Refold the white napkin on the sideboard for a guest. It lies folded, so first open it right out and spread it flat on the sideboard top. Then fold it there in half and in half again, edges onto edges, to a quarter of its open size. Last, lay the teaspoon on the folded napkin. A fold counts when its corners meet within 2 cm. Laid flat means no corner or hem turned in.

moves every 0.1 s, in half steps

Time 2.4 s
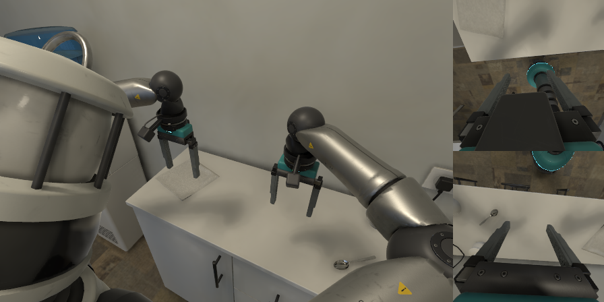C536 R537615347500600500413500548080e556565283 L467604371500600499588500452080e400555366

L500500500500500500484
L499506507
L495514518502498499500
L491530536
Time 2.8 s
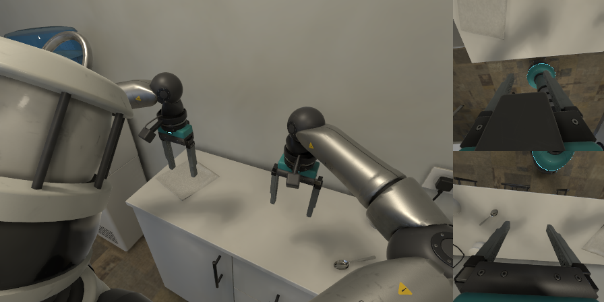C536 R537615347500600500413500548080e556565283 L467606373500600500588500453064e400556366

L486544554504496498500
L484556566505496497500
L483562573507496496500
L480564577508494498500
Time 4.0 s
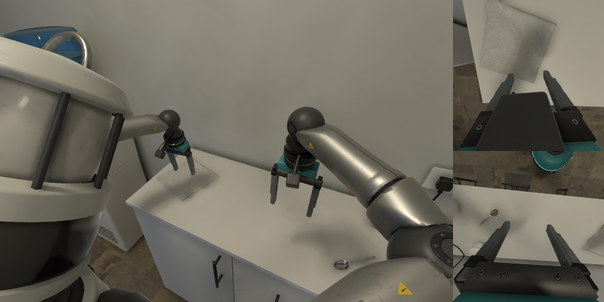C536 R537615347500600500413500548080e556565283 L455646421505599513593500463064e399577371

L485566568505496497500
L488562553505496497500
L493558535
L497546517
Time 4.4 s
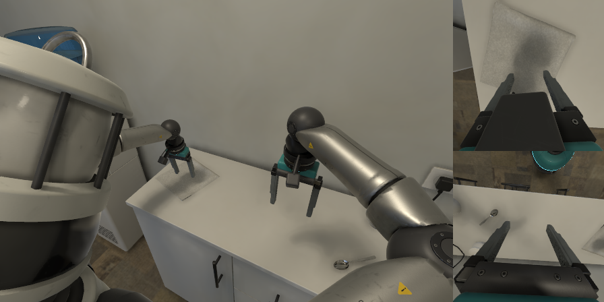C536 R537615347500600500413500548080e556565283 L453659432506599515593500464064e406585371

L501532506502498499500
L503516501
L500506500
hold
L500500500
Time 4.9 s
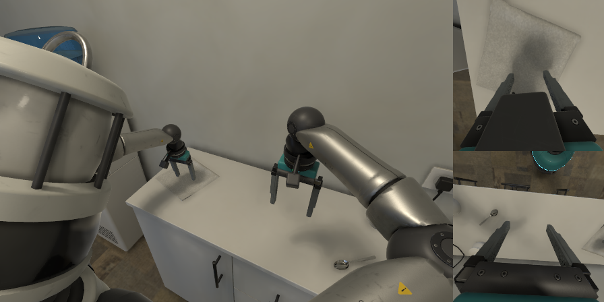C536 R537615347500600500413500548080e556565283 L453662432506598516594500465064e407587371

hold
L500502500
L500506500
L500508500
L500510500
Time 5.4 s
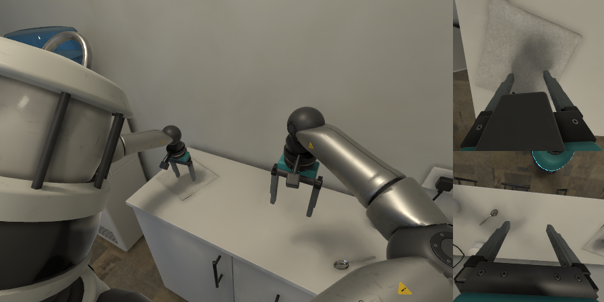C536 R537615347500600500413500548080e556565283 L453664432506598516594500465064e408588371

L500510500
L500510500
L500510500
L502510499
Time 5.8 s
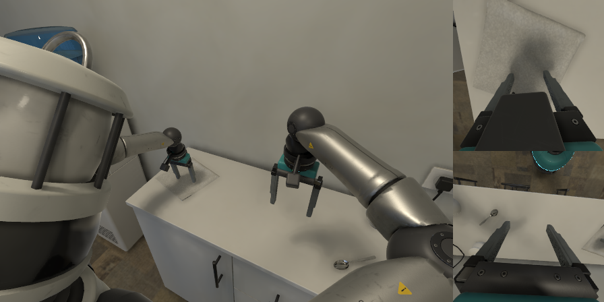C536 R537615347500600500413500548080e556565283 L453666432506598516594500465064e408589371

L502508499
L500508500
L500508500
L500510500
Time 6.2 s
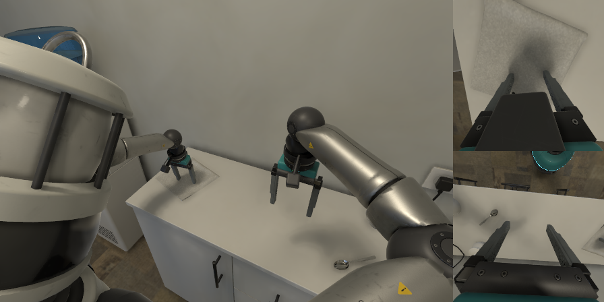C536 R537615347500600500413500548080e556565283 L453668432506598516594500465064e409590371

L500510500
L500510500
L500500500
hold
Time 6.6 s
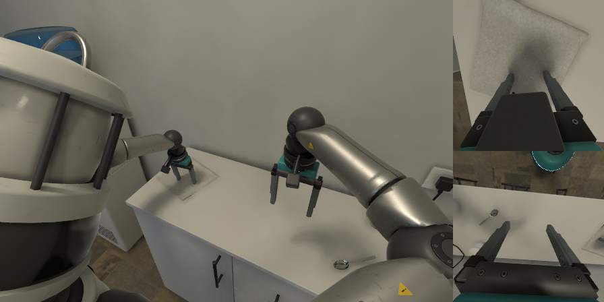C536 R537615347500600500413500548080e556565283 L453668432506598516594500465064e409591371

hold
hold
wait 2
L501500497
L508502489500498500500
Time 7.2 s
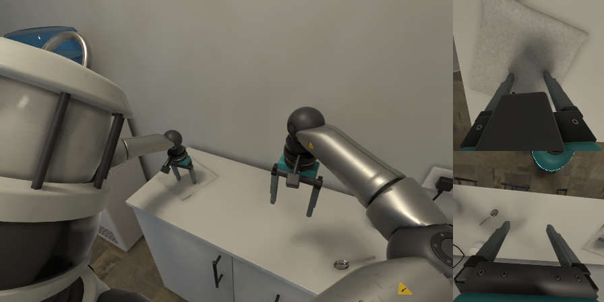C536 R537615347500600500413500548080e556565283 L453668432506598516594500465064e409590371

L520502477500494500500
L533502459500488500500
L543502447501486502500
L549502440501484502500
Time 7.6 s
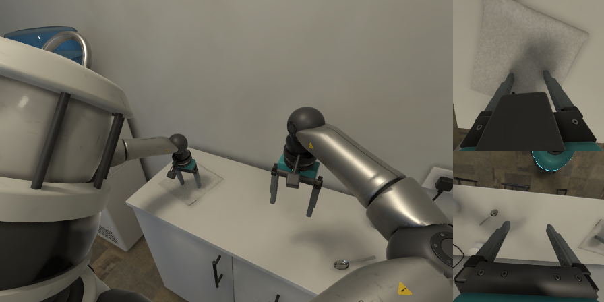C536 R537615347500600500413500548080e556565283 L459668424505598517596500472064e408589371

L553502436500482500500
L552504434500482500500
L552504434500482500500
L551502437500484500500
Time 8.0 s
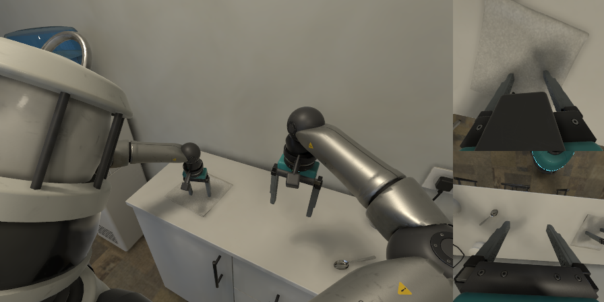C536 R537615347500600500413500548080e556565283 L470668409503598518599500485064e410588371

L544502445500486500500
L533504459500488500500
L521504474
L509502487498498501500
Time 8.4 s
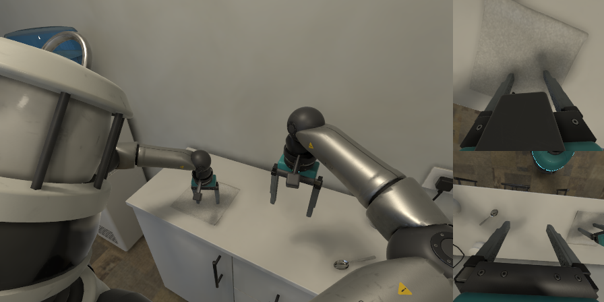C536 R537615347500600500413500548080e556565283 L478668400501598518600500493064e415588371

hold
hold
R487508509500500500460 L498494501
R470516517500500500460 L496482502500500500490
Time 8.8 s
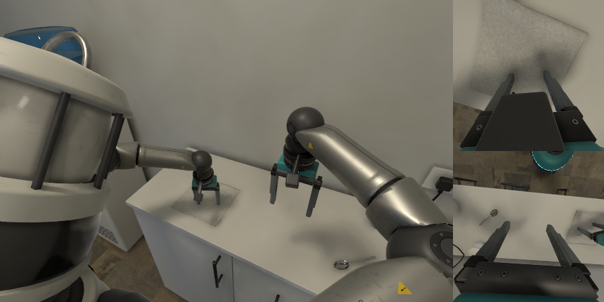C536 R536616347500600500413500548080e556565284 L478668399501598517600500494064e415588371

R448528530504500498460 L485466505500502500490
R429536542507500496460 L470458508500504500466
R417540548514500493464 L448460512500508500500
R411540551520500490500 L427468514500510500500
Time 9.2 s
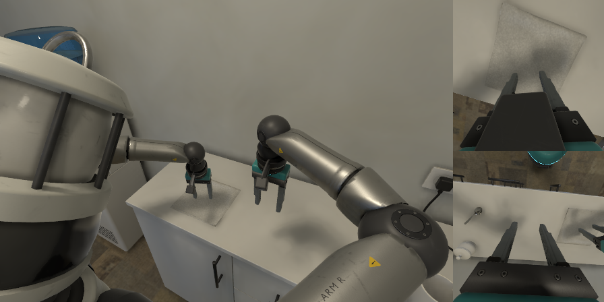C536 R522623356503600505413500548044e551567293 L471660401501598518600500490043e407584371

R409540550523500488500 L416472515500512500500
R409538550525500488500 L411476515500514500500
R409538550525500488500e449504559 L410476516498514501500
R409538551525500488500 L409476514498514501500
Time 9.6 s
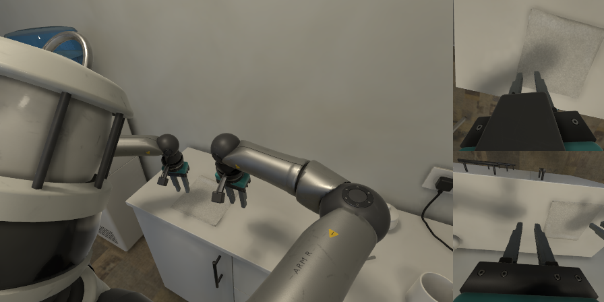C536 R503632367513597522413501549026e542569306 L453655405504598517598500481025e389581368

R409538551525498488500 L410476516500514500500
R409538550525498488500 L410476516500514500500
R409538550526500489500 L409478514499514503500
R409538551526500489500 L409476514499514503500
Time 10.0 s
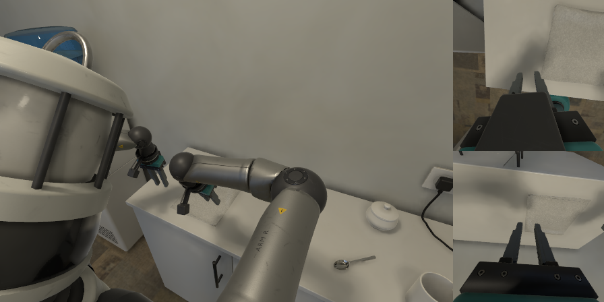C536 R483640378522589539412500548026e525573319 L433650408505598517596500470025e374579361

R411540551525500488500 L411476515498514501500
R413540550523500488500 L416478515500512500500
R423544547520500490500 L430484512500510500500
R435550544514500493500 L450488507500508500500
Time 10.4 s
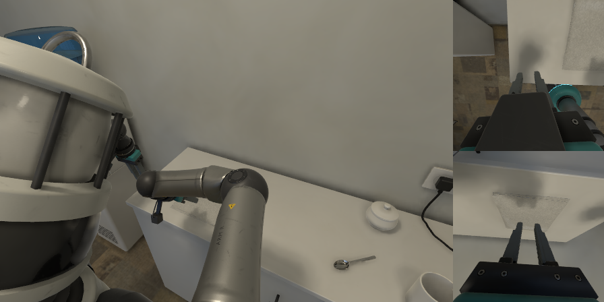C536 R465649389529579553412500548026e503580327 L415645411507598516592499462025e363579354

R450554538507500496500 L473492504
R461554533504500498500
R474542524e460544495
R486528516e480550492 L500500500e502494504
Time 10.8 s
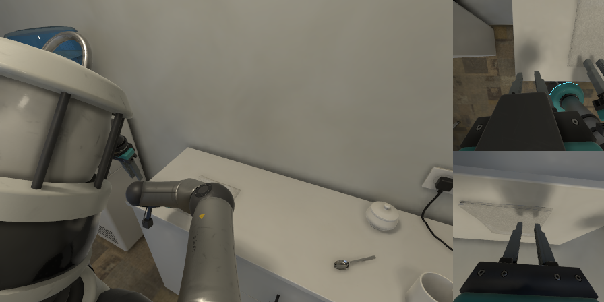C536 R455660396531576556412500548026e489590328 L412644412507598516592500460025e362579352

R495514509e495534494
hold
hold
hold
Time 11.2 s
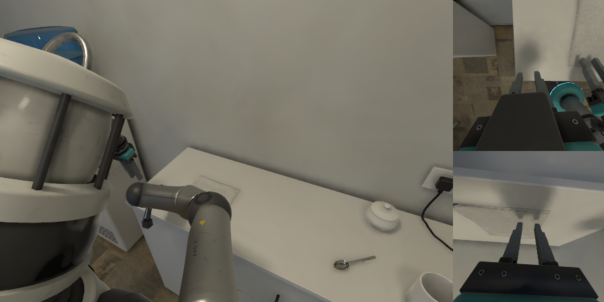C536 R455662398531577556412500548026e488594327 L412644412507598516592500460025e362579352

hold
hold
R496506504e496528493
R493512508e493550486
R496512506500500500500e494546487
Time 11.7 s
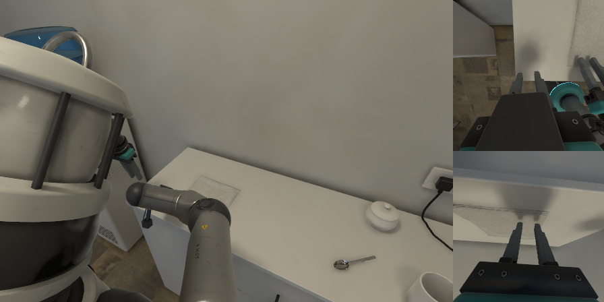C536 R454663398531577556412500548026e487600326 L412644412507598516592500460025e362578352

R497508504e496530491
R499504503e496520493
Re498506496
hold
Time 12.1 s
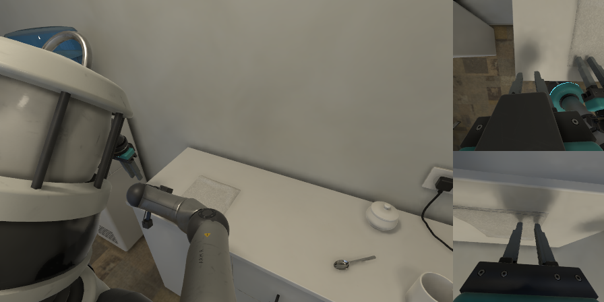C536 R454664399531577556412500548026e487604324 L412644412507598516592500460025e362578352

hold
R496504502500490500500
R495508503500482500500
R499508503500486500500
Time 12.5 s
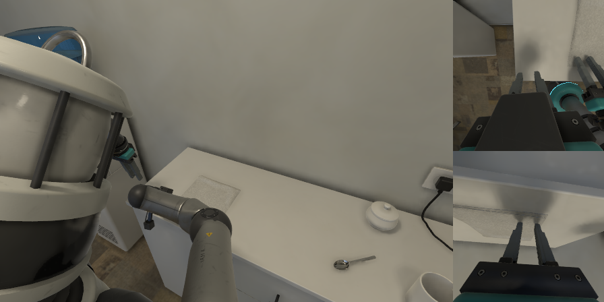C536 R453665399527577558409500542026e489604324 L412644412507598516592500460025e362578352

hold
hold
hold
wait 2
R498504501
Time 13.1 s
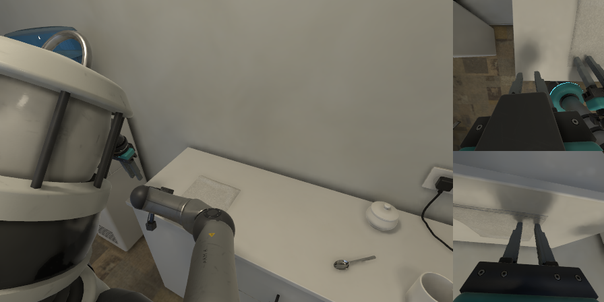C536 R453665399526577559408500540026e490604324 L412644412507598516592500460025e362578352

R500506500
R500506500
R500504500
R499504498
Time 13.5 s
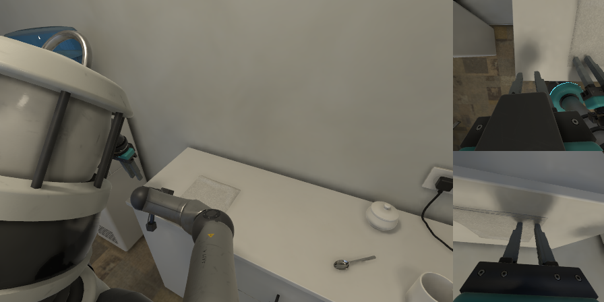C536 R453666400526577559408500540026e489605324 L412644412507598516592500460025e362578352

R500504500
R500506500
R500506500
R500500500
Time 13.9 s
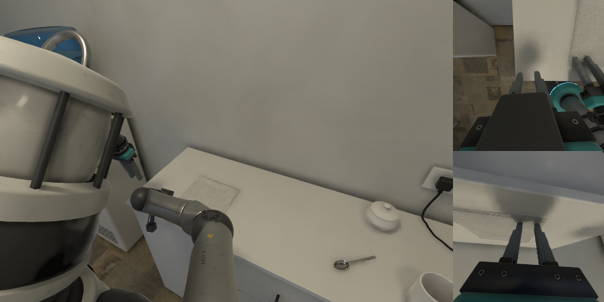C536 R453667399526576559408500540026e489605324 L412644412507598516592500460025e362578352

hold
hold
hold
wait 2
R500500500500500500490
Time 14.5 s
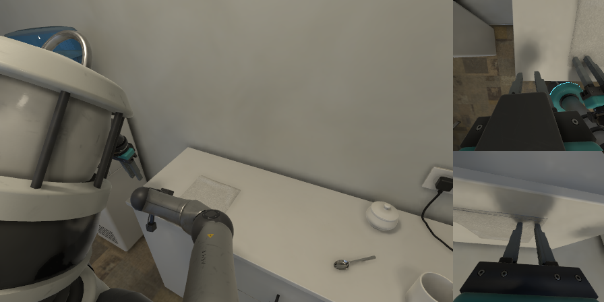C536 R453667400526577559408500540026e489605324 L412644412507598516592500460025e362578352

R502500499500500500490
R502500499500500500490
R500500500500500500492
R500500500500500500493
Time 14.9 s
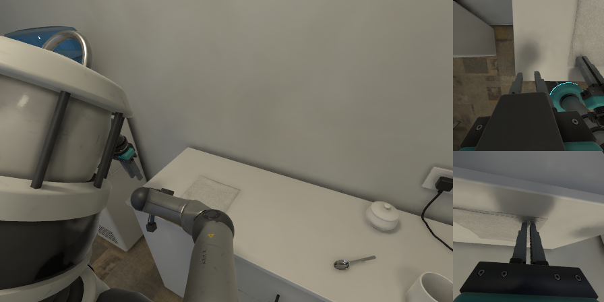C536 R453667399526577559408500540005e489605324 L412644412507598516592500460025e362578352

R500500500500500500495
hold
hold
hold
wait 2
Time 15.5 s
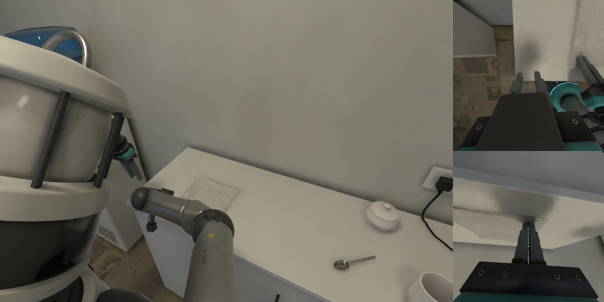C536 R453667399526577559408500540002e489605324 L412644412507598516592500460025e362578352

hold
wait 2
R503494501
R508484503
R516470505 L504500498
